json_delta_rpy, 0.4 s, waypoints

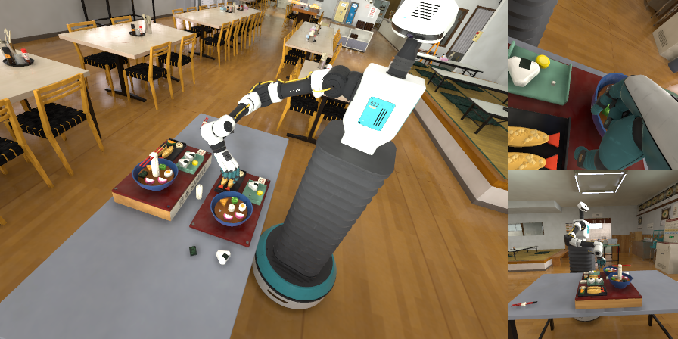R 308 -433 885, -1 0 -100, 13 99 0, 30, tips 15 17 124, 15 79 125, 6 44 74, -10 40 66, -21 39 60. Base. Camera 990 -58 1602, -72 -28 -64, -49 86 17

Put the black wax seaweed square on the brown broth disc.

{"arm": {"position": {"x": 28.9, "y": 6.2, "z": 7.8}, "rotation": {"roll": 0.0, "pitch": -0.5, "yaw": -19.1}, "grip": 0.24, "thumb": {"thumb_x": 0.1, "thumb_y": 3.1, "thumb_z": 0.0}, "index": {"index_x": 0.0, "index_y": -6.9, "index_z": 0.0}, "middle": {"middle_x": 0.0, "middle_y": 0.0, "middle_z": -0.1}, "ring": {"ring_x": -0.1, "ring_y": 0.3, "ring_z": -0.6}, "little": {"little_x": 0.0, "little_y": 1.0, "little_z": 0.0}}, "base": {"forward": 0.0, "left": 0.1, "turn_left": 0.0}}
